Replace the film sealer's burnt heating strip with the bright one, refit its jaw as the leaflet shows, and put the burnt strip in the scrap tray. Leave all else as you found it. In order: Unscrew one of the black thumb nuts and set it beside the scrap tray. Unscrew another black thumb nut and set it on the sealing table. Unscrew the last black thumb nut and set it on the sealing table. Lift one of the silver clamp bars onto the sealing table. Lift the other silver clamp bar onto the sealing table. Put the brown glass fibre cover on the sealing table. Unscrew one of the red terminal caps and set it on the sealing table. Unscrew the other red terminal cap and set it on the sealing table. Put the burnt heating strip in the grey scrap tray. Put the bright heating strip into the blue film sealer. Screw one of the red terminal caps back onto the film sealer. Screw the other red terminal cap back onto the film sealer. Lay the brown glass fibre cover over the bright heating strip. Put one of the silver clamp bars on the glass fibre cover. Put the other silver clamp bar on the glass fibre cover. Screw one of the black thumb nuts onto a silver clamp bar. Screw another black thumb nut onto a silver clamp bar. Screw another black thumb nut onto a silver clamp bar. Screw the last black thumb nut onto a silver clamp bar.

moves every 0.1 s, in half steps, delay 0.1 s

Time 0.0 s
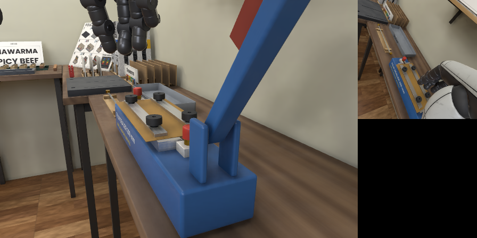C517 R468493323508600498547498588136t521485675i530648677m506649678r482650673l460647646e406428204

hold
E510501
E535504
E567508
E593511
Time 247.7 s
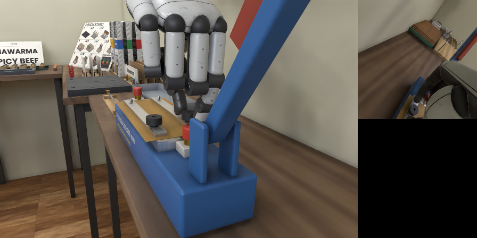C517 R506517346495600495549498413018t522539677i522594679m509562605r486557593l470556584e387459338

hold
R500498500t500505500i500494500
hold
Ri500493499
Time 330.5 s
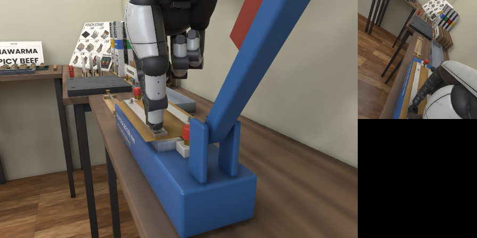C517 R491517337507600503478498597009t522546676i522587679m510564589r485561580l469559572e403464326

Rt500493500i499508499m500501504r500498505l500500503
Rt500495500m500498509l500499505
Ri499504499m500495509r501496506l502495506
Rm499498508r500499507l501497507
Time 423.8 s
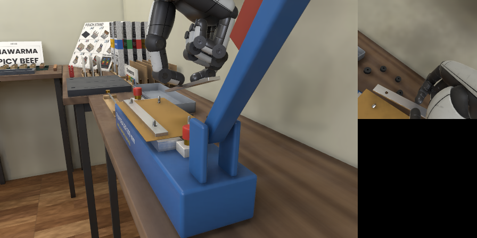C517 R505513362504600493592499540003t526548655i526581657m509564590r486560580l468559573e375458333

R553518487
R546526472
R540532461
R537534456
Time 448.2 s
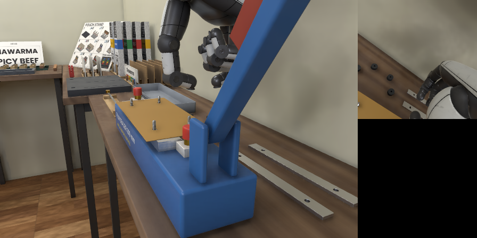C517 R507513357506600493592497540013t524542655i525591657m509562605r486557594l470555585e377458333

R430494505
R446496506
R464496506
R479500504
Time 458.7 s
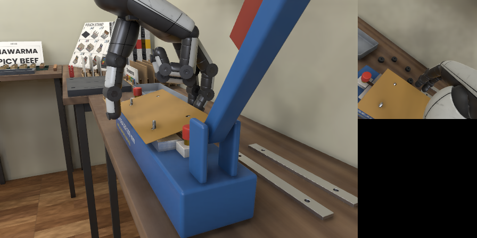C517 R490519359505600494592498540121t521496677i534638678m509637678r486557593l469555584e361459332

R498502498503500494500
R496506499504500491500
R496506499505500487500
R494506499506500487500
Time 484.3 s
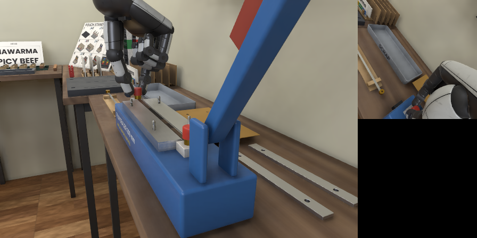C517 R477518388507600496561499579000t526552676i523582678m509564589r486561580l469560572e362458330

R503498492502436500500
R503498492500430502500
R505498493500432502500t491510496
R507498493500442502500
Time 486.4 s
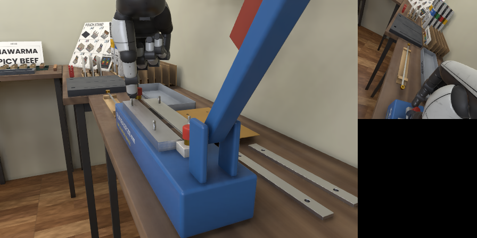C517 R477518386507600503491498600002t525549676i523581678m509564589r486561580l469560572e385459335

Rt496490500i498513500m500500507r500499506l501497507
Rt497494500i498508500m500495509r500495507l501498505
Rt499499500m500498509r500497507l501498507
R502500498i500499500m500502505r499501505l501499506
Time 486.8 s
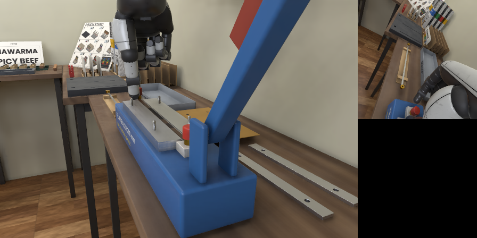C517 R477518386508600503491498600017t522540676i522593678m509562596r486559586l469557578e385459335

R507500497m500502505r500501505l501499505
R507500497500512500500
R502498498500532500500l500500501
R498498500500552500500m499499502r500499501
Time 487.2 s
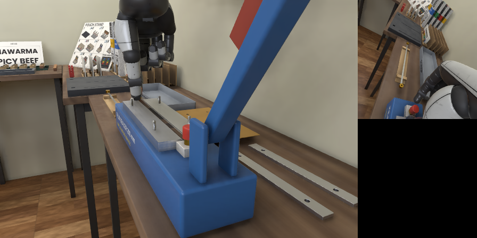C517 R478518386507600502494498600016t522540676i522593678m509562604r486558593l470556584e385459335

R498496500500564498500
R498496500500570498500
R496496499500568498500
R496498499499564496500
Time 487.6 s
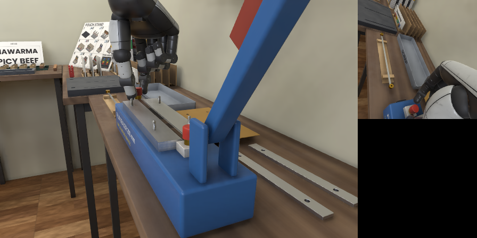C517 R478518387506600499538499593015t522540676i522592678m509561605r486557594l470556584e372458333

R498498500499560496500
R498496502501558496500
R498498502501554496500
R498498500498552498500
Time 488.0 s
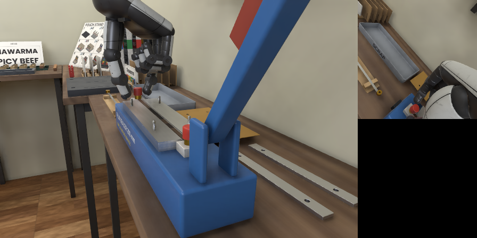C517 R477518388505600496575499566015t522540676i522592678m509561605r486557594l470556584e361459329

R500498500498552498500
R500498500498554498500
R500498502498554498500
R500496502498554500500
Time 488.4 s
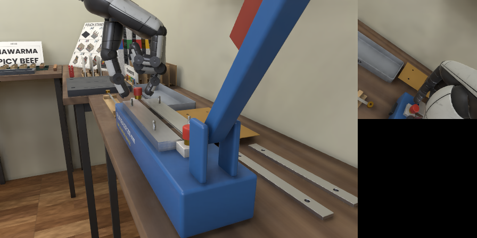C517 R478519389503600494595499532015t522540676i522592678m509561605r486557594l470556584e358459326

R500496500498560500500
R500498500498566500500
R500500500498574500500
R500500500498582502500
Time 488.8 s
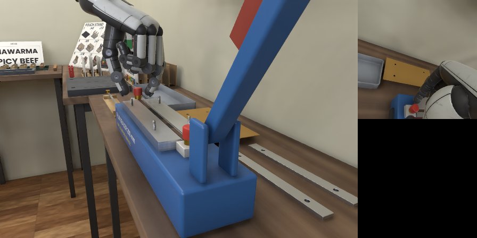C517 R478518389500600494599499487015t522540676i522592678m509561605r486557594l470556584e362459326

R502500500496590501500
R502500502496596501500
R500500502498590502500
R500502502497574504500
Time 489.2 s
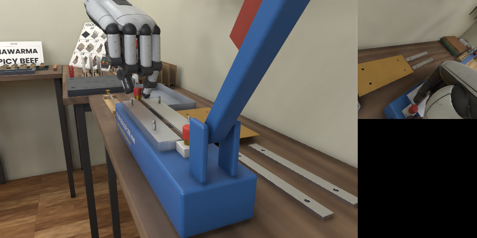C517 R480518390497600495570498429015t522540676i522592678m509561605r486557594l470556584e376458337

R500502500497552504500
R500502500497526504500
R498500498500508502500
R498500498
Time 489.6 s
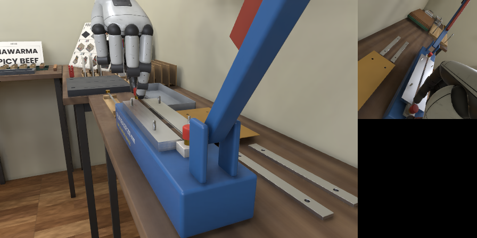C517 R481518390494600496537498407015t522540676i522592678m509561605r486557594l470556584e387460347

hold
hold
hold
R498498498
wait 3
R501498496
R501498494
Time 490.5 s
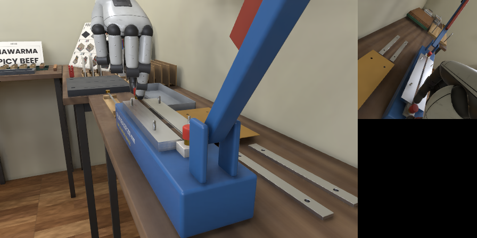C517 R480518390494600496536498407015t522540676i522592678m509561605r486557594l470556584e387460347

hold
R498498498
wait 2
Rt500504500i500497500
hold
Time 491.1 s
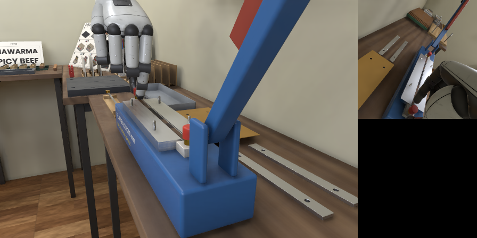C517 R481518389494600496536498407015t522540676i522592678m509561605r486557594l470556584e387460347

Ri500497500
Rt500503500i500497500
Ri500497500
Rt500503500i500496500
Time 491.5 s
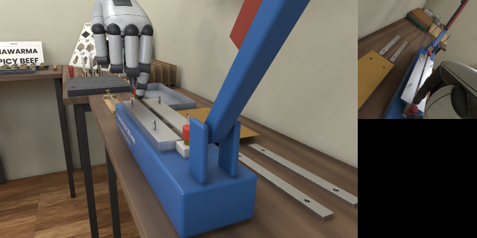C517 R481518389494600496536498407009t522545676i522589678m509561605r486557594l470556584e387460347

Rt499503500i500496500
Rt499503500i500496500
Rt499498500i500496500
Ri500496500
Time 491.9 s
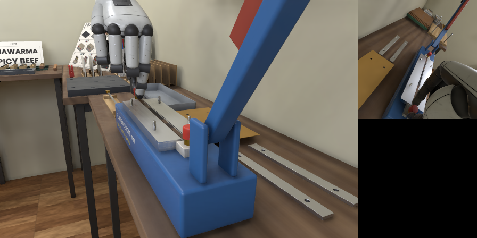C517 R481518389494600496536498407004t522547677i523585678m508561605r486557594l470556584e387460347

R498498498500490500500t500505499i500497499m500500499
R498498498500468500500t501513497i501490496m500500496r500500497l500500497
R498498498500442500500t502520494i503483493m500500495r500500496l501500496
R500498498500420500500t501519494i503482493m500500495r500500496l501501496
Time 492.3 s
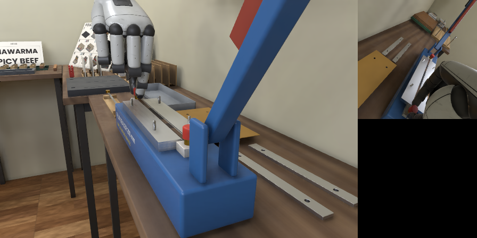C517 R480518389494600495546498411003t522548676i522582678m509562604r486557593l470556583e384460344

R500496498500416498500i503483494m500500495r500500496l501501496
R500496500503430496500m500500496r500500496
R500496500503454496500t497518494m500500496r500501496l500501497
R500496500503476496500m500500496r500501496l500501497
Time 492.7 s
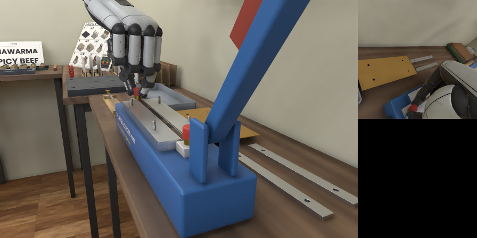C517 R479518389497600492586499449001t525549676i523582678m509562598r486557587l470557578e372458333

Rm500500496r500501496l500501497
Ri503482493m500500496r499501496l500501497
Rm500500496l500501497
Rm500501496r499502498l500501498
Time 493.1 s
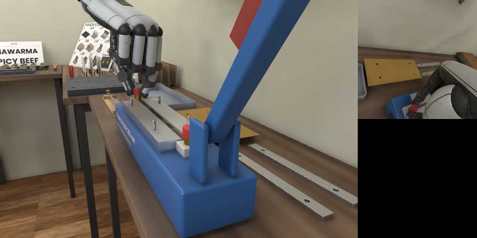C517 R479518389499600492591498458001t523550676i523582678m509563593r486558582l470558574e369458330

hold
hold
Rt500521493i504479492r500501499
R500496500500498500500t501528490i505472488
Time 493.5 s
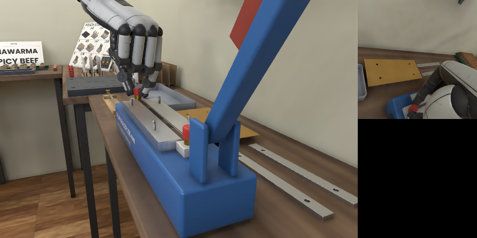C517 R479518389499600492591498458002t522550676i523582677m509564589r485560580l469559572e369458330

R498496498500480500500t501529489i505471487r500501499
R498496498500460500500
R498496498502442500500i502470487
R499496496502432500500t503529489i493477490
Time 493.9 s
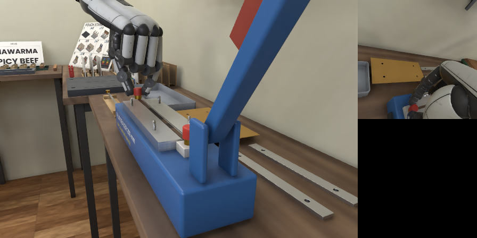C517 R479519390500600492596498472000t521551676i535576676m509564589r486561579l469559572e366458328

R504494489500432498500i494486493
R506496489502438498500t506525490i498493497
R508496489500444498500t507526490i499492496
R508498487500448498500t509525490i501490495
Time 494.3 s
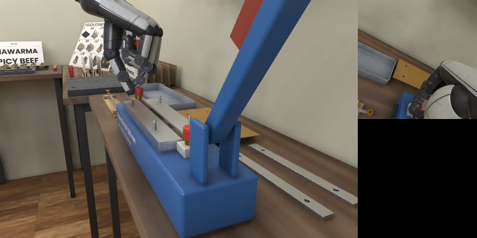C517 R477518390502600492598499521000t516557674i527561671m509564589r486561579l469559572e359459325

R508502491502450498500t507526490
R509502494502456498500
R509502494502476498500
R509502496i502492496
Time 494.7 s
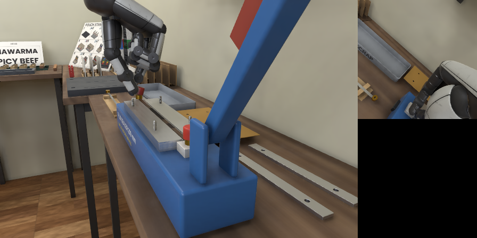C517 R476518388506600494583499555000t512560673i526559670m509564589r486561579l469559572e358459327

Rt509493504i497516509m500498516r500496514l501496513
hold
Rt509497502i497515506l501498509
Rt509514497i499504501m500501500r500501500l500501500
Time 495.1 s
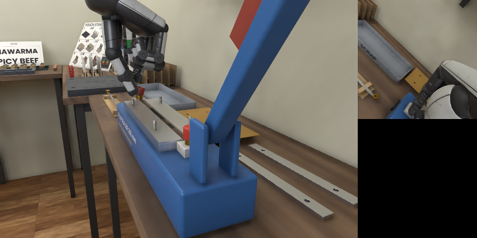C517 R477518388506600495582498558000t513556675i526558673m509561602r486557591l470555583e358459327

Rt511526492i502493496m500500495r500500496l501500496
R500500498t512531488i503487493r500500496l501501496
Rm500500495r500500496l501501496
Ri503486492m500500496r500501496l501501496
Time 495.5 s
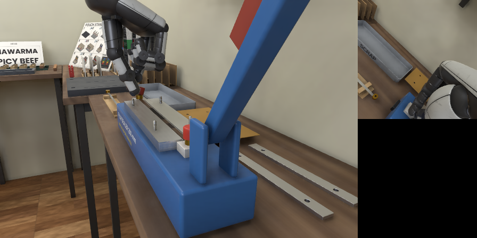C517 R477517388506600495582498558000t512561674i526559672m509562600r486557589l470556581e358459327

Rm500500496r500501496
Rm500500496r500501496l500501497
R504502501500492500500m500500496r500501496l500501497
R504502501500474500500m500500496r500501496l500501497
